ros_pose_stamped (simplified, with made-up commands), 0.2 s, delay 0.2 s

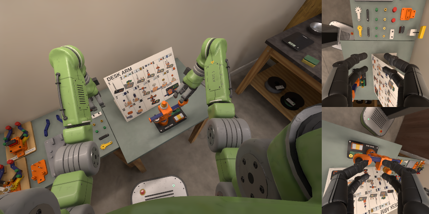R 475 -186 261, -12 40 -91, -57 72 39, 32, tips 18 -24 147, 18 24 147, -18 23 146, -18 -24 146. L 515 202 274, 1 0 -100, 95 32 0, 37, tips 19 27 146, 18 -26 146, -18 -26 146, -18 26 146. Base. Camera 98 -13 877, 48 -9 -87, -19 -98 0
right_pose: {position: {x: 0.4754, y: -0.1861, z: 0.2614}, orientation: {x: -0.304, y: 0.929, z: 0.212, w: 0.004}}
right_gripper: {position: 0.0316}
right_thumb: {thumb_x: 0.0184, thumb_y: -0.0240, thumb_z: 0.1466}
right_index: {index_x: 0.0184, index_y: 0.0236, index_z: 0.1467}
right_middle: {middle_x: -0.0184, middle_y: 0.0235, middle_z: 0.1465}
right_ring: {ring_x: -0.0184, ring_y: -0.0239, ring_z: 0.1463}
left_pose: {position: {x: 0.5147, y: 0.2016, z: 0.2740}, orientation: {x: 0.583, y: 0.812, z: 0.000, w: 0.004}}
left_gripper: {position: 0.0372}
left_thumb: {thumb_x: 0.0188, thumb_y: 0.0268, thumb_z: 0.1463}
left_index: {index_x: 0.0184, index_y: -0.0264, index_z: 0.1463}
left_middle: {middle_x: -0.0184, middle_y: -0.0261, middle_z: 0.1464}
left_ring: {ring_x: -0.0184, ring_y: 0.0261, ring_z: 0.1463}
base: {forward: 0.0000, left: 0.0000, turn_left: 0.000}

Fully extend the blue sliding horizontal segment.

right_pose: {position: {x: 0.4701, y: -0.1725, z: 0.2556}, orientation: {x: -0.572, y: 0.755, z: 0.301, w: 0.107}}
right_gripper: {position: 0.0320}
right_thumb: {thumb_x: 0.0184, thumb_y: -0.0247, thumb_z: 0.1466}
right_index: {index_x: 0.0184, index_y: 0.0235, index_z: 0.1468}
right_middle: {middle_x: -0.0184, middle_y: 0.0233, middle_z: 0.1459}
right_ring: {ring_x: -0.0184, ring_y: -0.0241, ring_z: 0.1462}
left_pose: {position: {x: 0.5149, y: 0.2017, z: 0.2737}, orientation: {x: 0.583, y: 0.812, z: 0.000, w: 0.003}}
left_gripper: {position: 0.0374}
left_thumb: {thumb_x: 0.0185, thumb_y: 0.0268, thumb_z: 0.1462}
left_index: {index_x: 0.0184, index_y: -0.0261, index_z: 0.1463}
left_middle: {middle_x: -0.0184, middle_y: -0.0263, middle_z: 0.1464}
left_ring: {ring_x: -0.0184, ring_y: 0.0257, ring_z: 0.1463}
base: {forward: 0.0000, left: 0.0001, turn_left: 0.000}
